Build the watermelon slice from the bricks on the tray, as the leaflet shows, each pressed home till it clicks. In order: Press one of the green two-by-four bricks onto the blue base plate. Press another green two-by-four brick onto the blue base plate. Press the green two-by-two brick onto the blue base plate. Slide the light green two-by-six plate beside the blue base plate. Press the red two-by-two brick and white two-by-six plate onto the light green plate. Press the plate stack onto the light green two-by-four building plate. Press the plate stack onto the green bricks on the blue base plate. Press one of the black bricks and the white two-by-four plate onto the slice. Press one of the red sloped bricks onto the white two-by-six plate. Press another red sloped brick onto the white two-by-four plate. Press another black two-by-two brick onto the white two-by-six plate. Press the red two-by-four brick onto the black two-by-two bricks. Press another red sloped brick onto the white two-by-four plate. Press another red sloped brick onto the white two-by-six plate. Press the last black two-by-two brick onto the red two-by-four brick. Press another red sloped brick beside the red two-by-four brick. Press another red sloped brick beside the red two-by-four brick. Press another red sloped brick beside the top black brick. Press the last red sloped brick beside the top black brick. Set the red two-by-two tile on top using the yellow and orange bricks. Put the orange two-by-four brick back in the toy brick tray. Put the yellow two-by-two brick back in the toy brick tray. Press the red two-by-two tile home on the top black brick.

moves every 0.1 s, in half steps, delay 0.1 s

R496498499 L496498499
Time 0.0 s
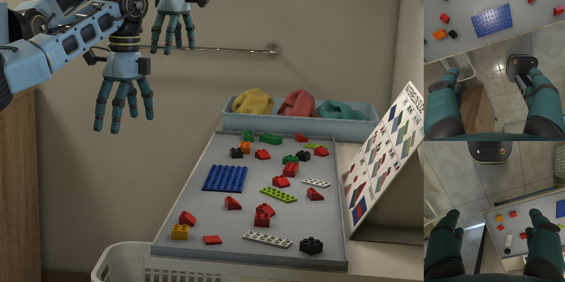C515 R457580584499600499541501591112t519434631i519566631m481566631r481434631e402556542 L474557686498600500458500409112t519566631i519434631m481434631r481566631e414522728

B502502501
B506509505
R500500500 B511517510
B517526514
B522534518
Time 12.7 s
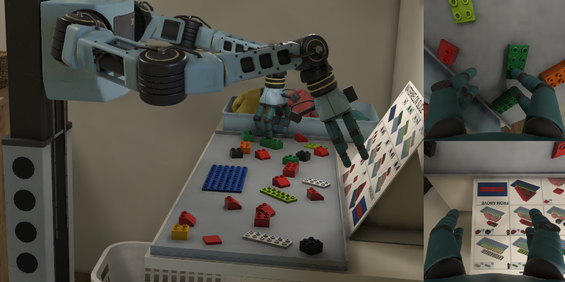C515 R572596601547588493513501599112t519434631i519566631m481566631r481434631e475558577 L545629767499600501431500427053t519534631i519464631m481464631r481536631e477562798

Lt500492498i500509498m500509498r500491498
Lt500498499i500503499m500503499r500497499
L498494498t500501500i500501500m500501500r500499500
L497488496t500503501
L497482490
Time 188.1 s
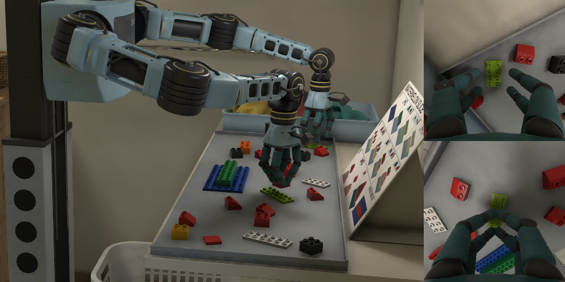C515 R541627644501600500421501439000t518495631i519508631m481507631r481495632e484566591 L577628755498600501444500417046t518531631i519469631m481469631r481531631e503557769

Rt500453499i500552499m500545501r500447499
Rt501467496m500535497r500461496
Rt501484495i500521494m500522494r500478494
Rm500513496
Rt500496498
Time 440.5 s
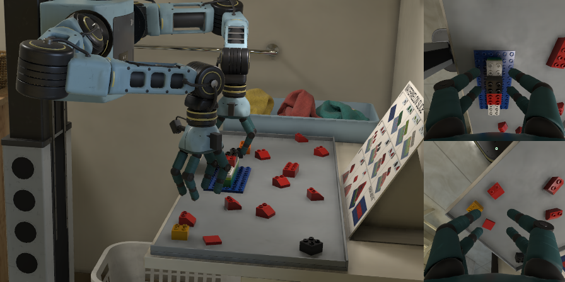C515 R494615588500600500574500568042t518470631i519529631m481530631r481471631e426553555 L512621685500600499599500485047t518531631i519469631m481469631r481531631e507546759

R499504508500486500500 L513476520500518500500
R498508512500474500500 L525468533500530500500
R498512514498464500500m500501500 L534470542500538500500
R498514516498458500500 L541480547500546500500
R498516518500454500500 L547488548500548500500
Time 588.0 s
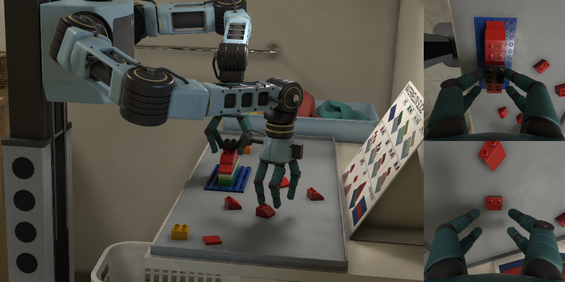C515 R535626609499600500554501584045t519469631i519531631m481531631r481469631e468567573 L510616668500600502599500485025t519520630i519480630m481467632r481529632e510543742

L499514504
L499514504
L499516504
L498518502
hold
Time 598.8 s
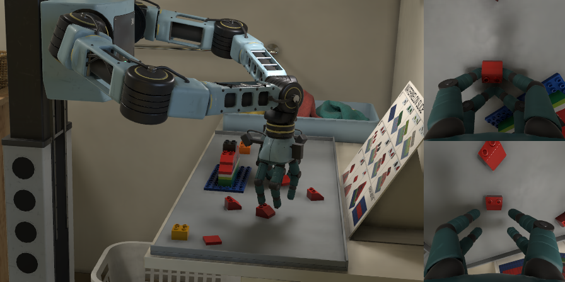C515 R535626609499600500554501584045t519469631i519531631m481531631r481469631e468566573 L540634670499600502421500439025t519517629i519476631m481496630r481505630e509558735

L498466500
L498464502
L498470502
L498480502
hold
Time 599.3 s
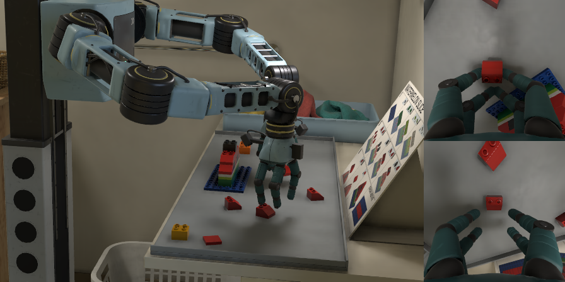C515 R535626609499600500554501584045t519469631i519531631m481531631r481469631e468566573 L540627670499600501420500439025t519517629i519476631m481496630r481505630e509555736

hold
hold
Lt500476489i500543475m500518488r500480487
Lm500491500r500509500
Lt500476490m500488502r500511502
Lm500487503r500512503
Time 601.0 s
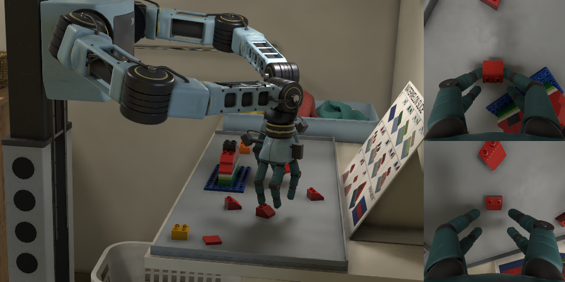C515 R535626609499600500554501584045t519469631i519531631m481531631r481469631e468566573 L540626670498600502421500439025t519518630i519477631m481468632r481531633e509554737

L475448509498460500500
L473444510498454500500
L471450512500450500500
L475460511500450500500
L477470511500450500500
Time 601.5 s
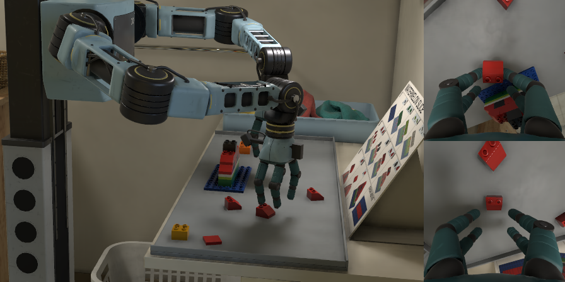C515 R535626609499600500554501584045t519469631i519531631m481531631r481469631e468566573 L535616671499600500441499420025t519518630i519477631m481468632r481531633e510549741

L479478509500450502500e499482508
L479482509500450502500
L481484509500450502500
L481484509500450500500
L481484509500450500500
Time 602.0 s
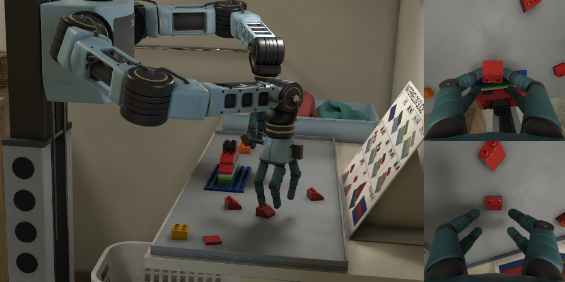C515 R535626609499600500554501584045t519469631i519531631m481531631r481469631e468567572 L531611673498600500474499404025t519518630i519477631m481468632r481531633e510545745

L481484509500450500500
L481484509500450502500
L481486507500452502500
L481486507500452502500
L481486507500450500500
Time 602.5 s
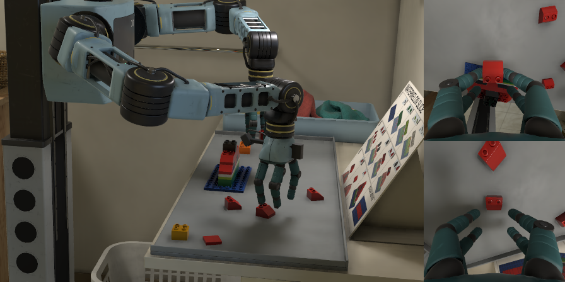C515 R535626609499600500554501584045t519469631i519531631m481531631r481469631e468566572 L527608674498600499510499400025t519518630i519477631m481468632r481531633e509543747

L481488509500450500500
L481492509500450500500
L479496509500450500500
L479498509500450500500
L479500509500450500500
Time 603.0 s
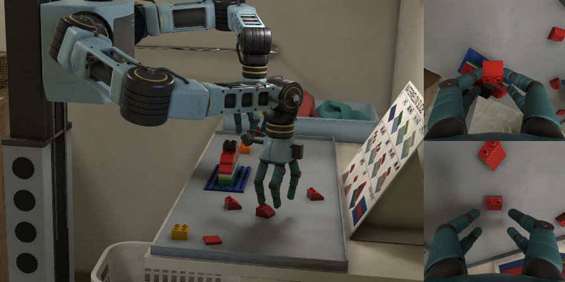C515 R535626609499600500554501584045t519469631i519531631m481531631r481469631e468567573 L523606674499600498545499410025t519518630i519477631m481468632r481531633e509541749

L479500509500450502500
L479500509500450502500
L479500509500452502500
L479500507500452500500
L479500507500450500500
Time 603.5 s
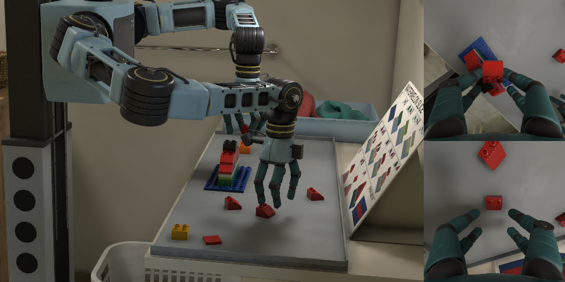C515 R535626609499600500554501584045t519469631i519531631m481531631r481469631e468567573 L519607675499600498574499432025t519518630i519477631m481468632r481531633e508541751

L479502507500450500500
L479504509500450500500
L477512509500450500500e499496506
L477520509500452502500
L477526509500458502500
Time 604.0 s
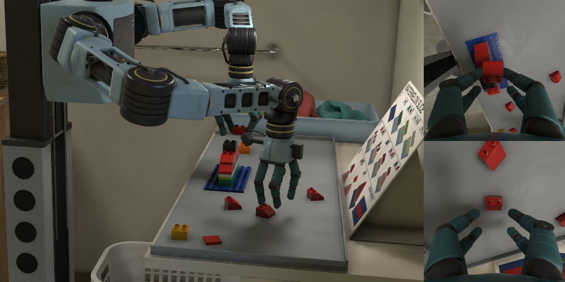C515 R535626609499600500554501584045t519469631i519531631m481531631r481469631e468566573 L515608676500600497593499463025t519518630i519477631m481468632r481531633e508540753

L481528509500468502500
L487520506500480500500
hold
hold
hold
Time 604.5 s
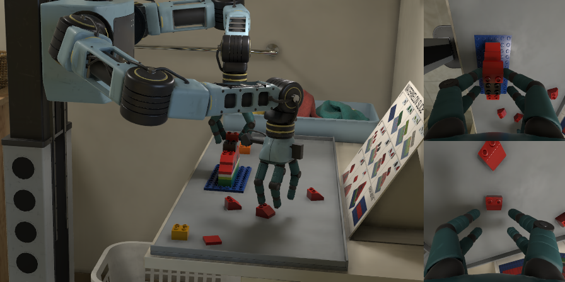C515 R535626609499600500554501584045t519469631i519531631m481531631r481469631e468566573 L512612677500600498599500484025t519518630i519477631m481468632r481531633e508541753

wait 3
L498502498
L496504497502500498500
L496508497
L497508496
L497508496
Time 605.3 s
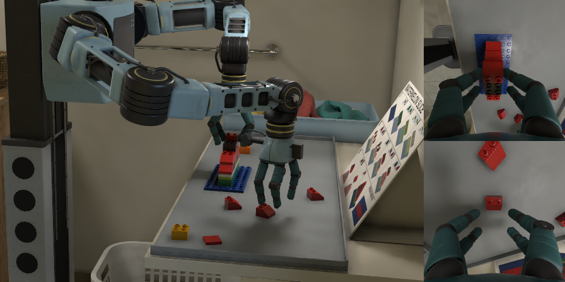C515 R535626609499600500554501584045t519469631i519531631m481531631r481469631e468566573 L511613677501600498599499484025t519518630i519477631m481468632r481531633e508541752

hold
L498504498
L498502498
hold
hold
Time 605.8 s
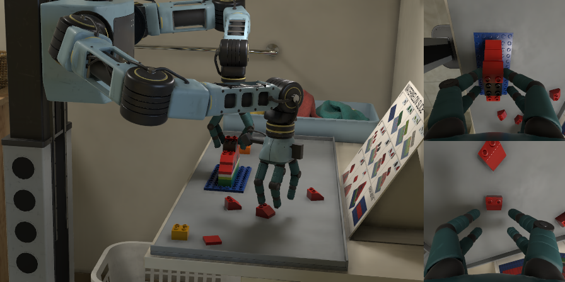C515 R535626609499600500554501584045t519469631i519531631m481531631r481469631e468566573 L511614676501600499599499484025t519518630i519477631m481468632r481531633e509542751

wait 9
L500500502
hold
hold
L498502502
hold
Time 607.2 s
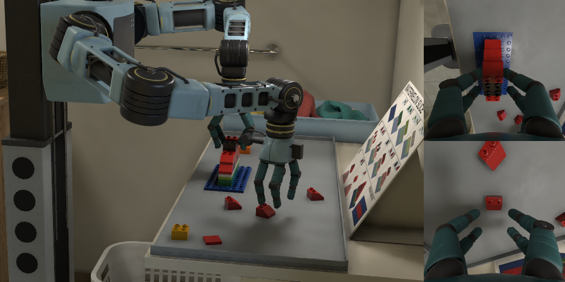C515 R535626609499600500554501584045t519469631i519531631m481531631r481469631e468566573 L512615676501600499599499484025t519518630i519477631m481468632r481531633e509542751

L498502500
L498502500
L498504500
L498504502
L498506502
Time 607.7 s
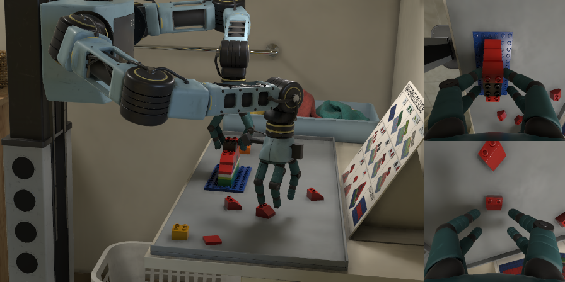C515 R535626609499600500554501584045t519469631i519531631m481531631r481469631e468566573 L512615676501600499599499484025t519518630i519477631m481468632r481531633e509542751

L498506502498498500500
hold
hold
L498502502500500500500
hold
hold
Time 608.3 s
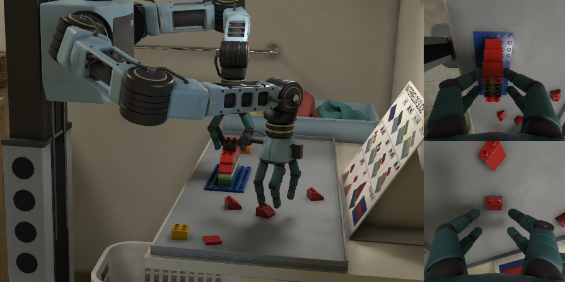C515 R535626609499600500554501584045t519469631i519531631m481531631r481469631e468566573 L511615676501600498599499485025t518518630i519477631m481468632r481531633e509543751

hold
L498506502
L498508502
L498510502
L498512502
L498514502
L498514502
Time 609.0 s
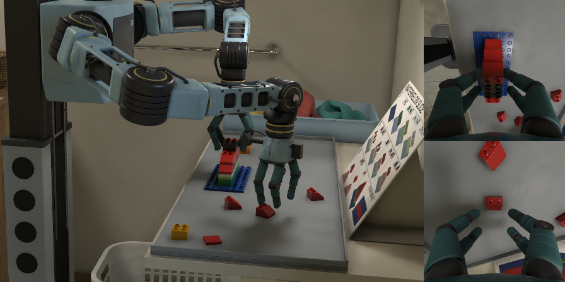C515 R535626609499600500554501584045t519469631i519531631m481531631r481469631e468566573 L511616676501600499599499485025t519518630i519477631m481468632r481531633e509543751

L498514502
L498516502
L498518502
L498520502
hold
hold
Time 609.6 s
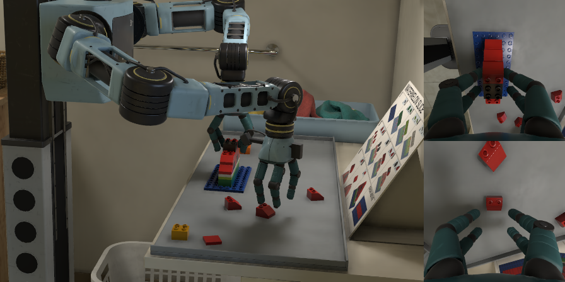C515 R535626609499600500554501584045t519469631i519531631m481531631r481469631e469566573 L511616676501600499599498485025t519518630i519478630m481468632r481531633e509543750

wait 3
L500514502t500486495i500523491m500495499r500506499
L500508502t500501500i500501500m500501500r500501500
L498504502t500502500i500498500m500498500r500502500
L498500502t500504500i500496500m500497500r500502500
L498494502t500514500i500490500m500491499r500508499
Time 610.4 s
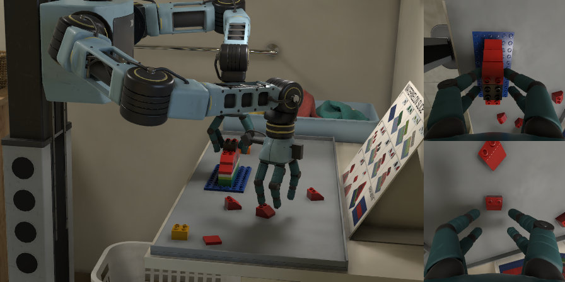C515 R535626609499600500554501584045t519469631i519531631m481531631r481469631e469567573 L512617676501600499599499485029t519520630i519475631m481466632r481534632e509543750

Lt500516500i500488500m500494499r500504499
Lt500512500i500491500m500500499r500500499
L498494502i500496500m500504499
L498484502m500504500
L498472502m500503500
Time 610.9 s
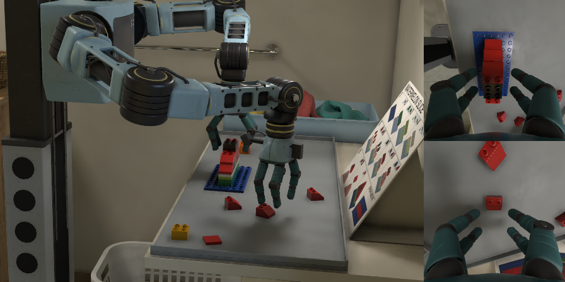C515 R535626609499600500554501584045t519469631i519531631m481531631r481469631e468566573 L512616676501600498599499485055t519535631i519464631m481463631r481536631e509543751

L498458502
L498454502
L498464502
hold
L498492500
